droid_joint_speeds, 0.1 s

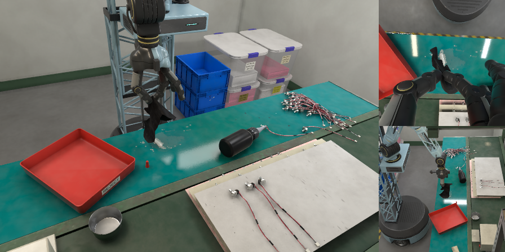R joints 38 28 19 127 -17 27 -96, 526 -183 185, 0 2 -100, 0 100 2, 0, tips 0 -11 176, 30 94 176, 0 10 178, -30 94 176. Torso joints 555. Camera 1224 -439 633, -69 40 -61, 46 88 6

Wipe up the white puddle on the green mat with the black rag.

[0.00, 0.00, 0.00, 0.00, 0.00, 0.00, 0.00, 1.00, 0.000, 0.000, 0.000, 0.000, 0.000, 0.000, 0.000, 0.000, 0.000, 0.000, 0.000, 0.000, 0.000]
